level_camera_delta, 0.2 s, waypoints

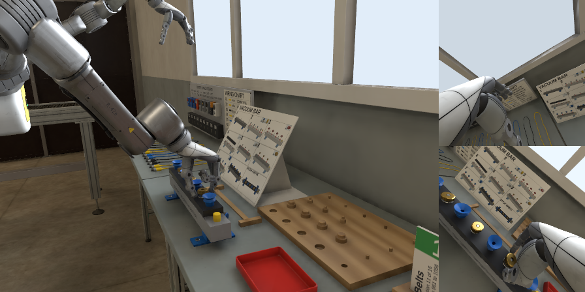R -59 321 814, 1 100 -1, 84 0 54, 21, tips 14 25 134, 16 77 135, 7 47 80, -11 43 71. L -159 -91 1338, 0 100 0, -84 0 -54, 104, tips 9 10 133, 25 -112 135, 6 -113 135, -11 -113 131. Camera 415, -1 24 97, 100 5 0

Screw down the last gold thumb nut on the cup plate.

R503499498501457500500t500500500i500500500m500500500r500501500 L500500500500500500500
